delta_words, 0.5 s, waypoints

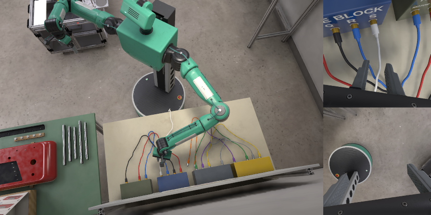R -643 1170 858, 0 100 0, -85 0 53, 110. L -41 1428 158, -8 95 -30, -97 -1 22, 30. Base. Camera 1546, -3 94 35, 100 3 0

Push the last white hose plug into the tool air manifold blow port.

R near 1 tipaway 0 L right 16 up 3 away 75 cw 36 open 4 B500500500
